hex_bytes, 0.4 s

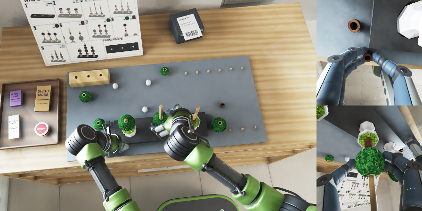R 9 932 273, -41 86 29, -61 -3 -79, 51, tips 0 -34 145, 12 33 147, -12 34 147. L -166 1055 187, 0 100 0, 99 0 11, 9, tips 0 13 145, 12 -13 147, -12 -13 147. Camera 1082, -1 94 33, 100 1 0

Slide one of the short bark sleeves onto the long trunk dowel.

80080080080080080088380078980480086F80D80087180E800800800800800800FFF800800800800800800800800800
